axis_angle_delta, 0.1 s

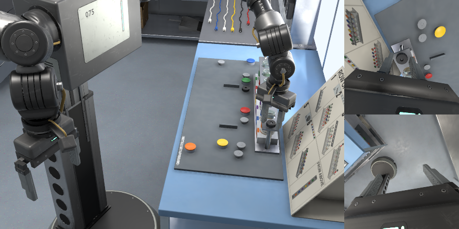R 394 -487 319, 0 0 -100, 0 -100 0, 110. L 618 190 124, 0 0 -100, -98 19 0, 43. Base. Camera 935 -886 915, -44 69 -58, 84 54 0

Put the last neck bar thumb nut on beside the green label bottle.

right position: 0.0 0.0 0.0
left position: 0.0 0.0 0.9; rotation: 0.03 -0.01 1.00 0.2
base: 0.0 0.0 0.0
